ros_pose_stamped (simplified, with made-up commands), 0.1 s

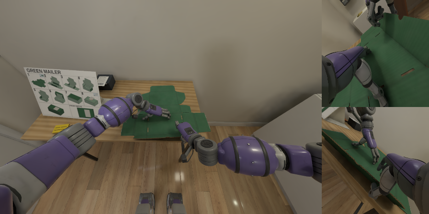R 362 -101 840, 27 9 -96, 91 31 28, 29, tips 16 16 107, 16 77 107, 6 44 74, -10 40 66. L 478 30 797, 5 0 -100, -5 100 -1, 96, tips 15 36 106, 21 -130 107, 4 -131 107, -13 -131 104. Base. Head 0 52. Camera 111 0 1398, 62 0 -79, 0 -100 0
right_pose: {position: {x: 0.3617, y: -0.1007, z: 0.8405}, orientation: {x: 0.574, y: 0.807, z: 0.116, w: 0.082}}
right_gripper: {position: 0.0289}
right_thumb: {thumb_x: 0.0158, thumb_y: 0.0163, thumb_z: 0.1067}
right_index: {index_x: 0.0161, index_y: 0.0770, index_z: 0.1072}
right_middle: {middle_x: 0.0062, middle_y: 0.0435, middle_z: 0.0739}
right_ring: {ring_x: -0.0097, ring_y: 0.0404, ring_z: 0.0656}
left_pose: {position: {x: 0.4779, y: 0.0295, z: 0.7975}, orientation: {x: -0.026, y: 0.999, z: -0.002, w: 0.026}}
left_gripper: {position: 0.0960}
left_thumb: {thumb_x: 0.0154, thumb_y: 0.0363, thumb_z: 0.1057}
left_index: {index_x: 0.0213, index_y: -0.1301, index_z: 0.1070}
left_middle: {middle_x: 0.0044, middle_y: -0.1312, middle_z: 0.1073}
left_ring: {ring_x: -0.0126, ring_y: -0.1311, ring_z: 0.1043}
base: {forward: 0.0000, left: 0.0000, turn_left: 0.000}
head: {pan: -0.001, tilt: 0.908}

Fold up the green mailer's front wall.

right_pose: {position: {x: 0.3626, y: -0.1010, z: 0.8403}, orientation: {x: 0.574, y: 0.806, z: 0.115, w: 0.082}}
right_gripper: {position: 0.0290}
right_thumb: {thumb_x: 0.0159, thumb_y: 0.0159, thumb_z: 0.1065}
right_index: {index_x: 0.0160, index_y: 0.0771, index_z: 0.1072}
right_middle: {middle_x: 0.0066, middle_y: 0.0435, middle_z: 0.0740}
right_ring: {ring_x: -0.0097, ring_y: 0.0403, ring_z: 0.0662}
left_pose: {position: {x: 0.4771, y: 0.0298, z: 0.7899}, orientation: {x: -0.026, y: 0.999, z: 0.002, w: 0.026}}
left_thumb: {thumb_x: 0.0157, thumb_y: 0.0366, thumb_z: 0.1059}
left_index: {index_x: 0.0213, index_y: -0.1298, index_z: 0.1070}
left_middle: {middle_x: 0.0040, middle_y: -0.1306, middle_z: 0.1083}
head: {pan: 0.000, tilt: 0.907}
